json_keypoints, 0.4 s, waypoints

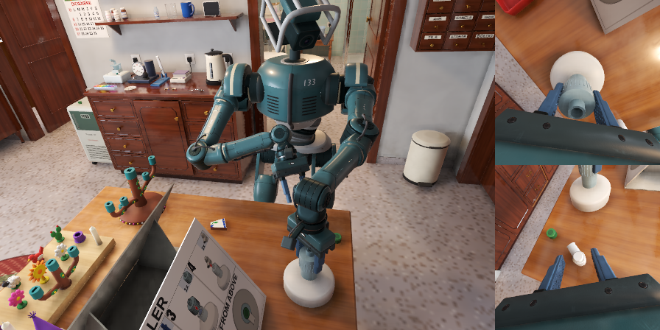R 400 58 102, 59 33 -74, 50 -87 0, 48. L 640 113 106, 0 0 -100, -66 -75 0, 51. Base. Camera 1144 131 723, -80 -25 -55, -25 97 -7
{"right": {"points": [329.3, 18.2, 190.2, 382.6, 87.7, 101.4, 416.5, 29.0, 101.7]}, "left": {"points": [640.1, 112.4, 225.5, 616.3, 86.1, 105.4, 663.8, 139.6, 105.6]}, "base": [0.0, 0.0, 0.000]}

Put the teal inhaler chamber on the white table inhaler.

{"right": {"points": [329.6, 18.0, 190.3, 382.8, 87.5, 101.5, 416.7, 28.8, 101.7]}, "left": {"points": [637.3, 109.6, 221.3, 606.8, 111.2, 101.2, 668.4, 108.9, 101.3]}}
